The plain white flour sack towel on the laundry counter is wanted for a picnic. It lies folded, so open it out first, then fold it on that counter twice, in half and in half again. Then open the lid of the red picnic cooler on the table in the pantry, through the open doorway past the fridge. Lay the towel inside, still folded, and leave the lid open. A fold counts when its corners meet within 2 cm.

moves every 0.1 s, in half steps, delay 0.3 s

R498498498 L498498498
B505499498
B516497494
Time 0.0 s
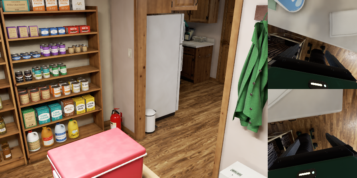C520 R794702999500600500565500424110e742586999 L750700999500600500565500424110e695595999

R502498502 L502498502 B531495488
B544492483
B551491481
B553490480
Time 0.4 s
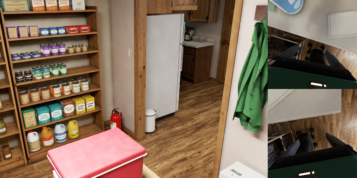C520 R797701999500600500564500423110e745586999 L755700999501600500564500423110e699595999

B550491481
B542493484
B528495489
B513498495
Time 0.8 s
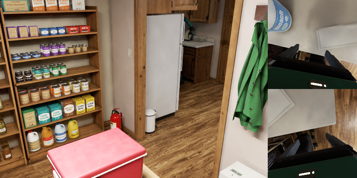C520 R820702999500600500559500419110e763586999 L783701999500600500559500419110e722596999

hold
hold
hold
hold
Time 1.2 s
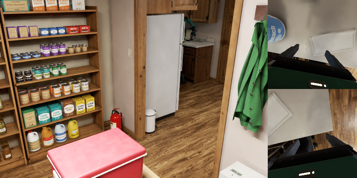C520 R830702999499600500557501418110e773586999 L796701999499600500557500418110e736595999

hold
hold
hold
hold
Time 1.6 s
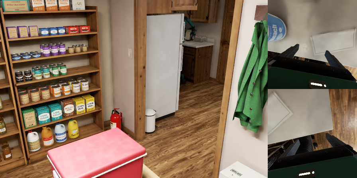C520 R828701999500600500557500418110e773586999 L794700999500600500557500418110e735595999

hold
hold
R512512542500488500460 L490512480500488500460
R526524584500478500460 L480526458500478500460
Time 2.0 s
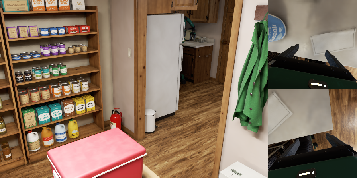C520 R828701999500600500557500418110e774586999 L794700999500600500557500418110e736595999

R530530602500472500460 L476534452500474500460
R532530602500472498460 L476534452500472500460
R530530602502472498463 L476532452500472500463
R530530602502472498500 L476530452500472500500
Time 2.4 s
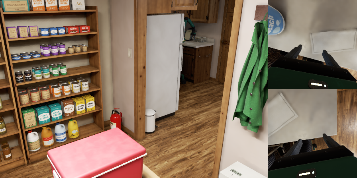C520 R832705999499600500565500424080e779588999 L792704999500600500565500424080e735594999

R528532594502472498500 L476534456500472500500
R524538584502474498500 L480538460500476500500
R518548558502484498500 L486546470500486500500
R510552528 L490552482
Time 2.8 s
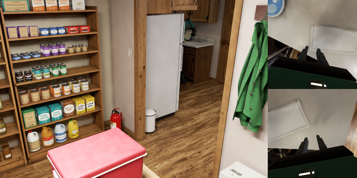C520 R839712999500600499579500439036e790597999 L787712999500600500580500440036e734593999

R502534510 L494534492
L498510496
hold
hold
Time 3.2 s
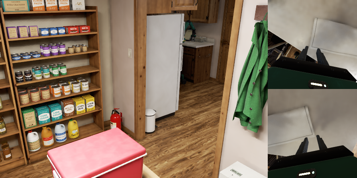C520 R842722999500600499585500447036e797607999 L784722999499600500585501447036e738595999

hold
hold
R500496498 L498496500
L498494498
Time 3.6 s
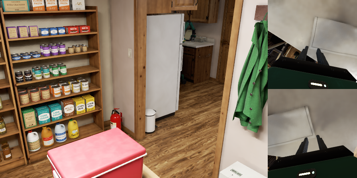C520 R842723999500600500585500447036e798608999 L784723999500600500585500447036e739595999

hold
R498496498
hold
hold
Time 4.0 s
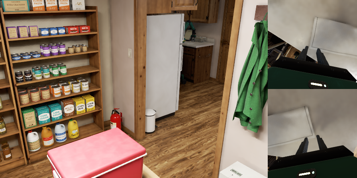C520 R842723999500600500585500447036e798608999 L785722999500600500585500447036e738595999

R498516498500498500500 L498518496500498498500
R496534498 L498536494498496498500
R496540498500498502500 L498540496
R498530500 L500532498500500500500
R498516500 L498516498
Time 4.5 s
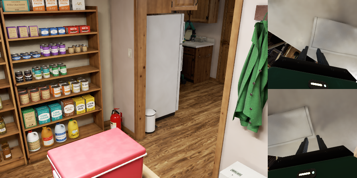C520 R842724999500600500585500448036e798608999 L785724999500600500585500447036e739595999

hold
hold
hold
L498498498
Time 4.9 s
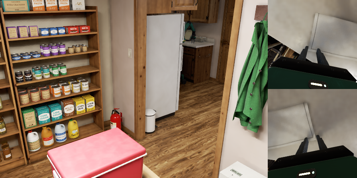C520 R842731999499600500586501448036e800612999 L785731999500600499586500448036e743599999

hold
hold
L498498498
hold
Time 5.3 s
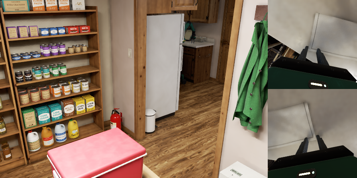C520 R842731999499600500586500448036e800612999 L784731999500600500586499448036e743599999

L498498498
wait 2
R498500498
R498502498502500498500 L498500500
R498504498 L498502500502500500500
R498502498 L500502498
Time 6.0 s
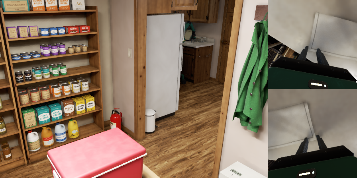C520 R842731999499600500586500448036e800612999 L784731999500600500586500448036e743599999

R498502498 L500502498
R498502498 L498502500500500500500
R498502500 L498500500
R498500500 L498500500
